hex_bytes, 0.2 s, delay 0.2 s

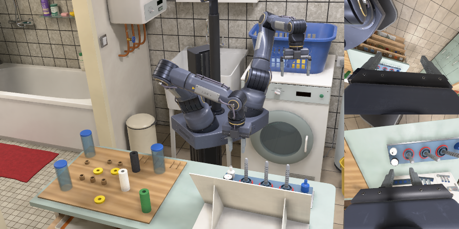R 199 918 1389, 1 100 0, 93 0 -38, 42. L 539 772 1796, -3 98 -20, 99 0 -12, 110. Base. Camera 1125, -4 47 88, 100 8 0

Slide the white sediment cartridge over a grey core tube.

7515B48448008008007E5800800800800800800000800800800
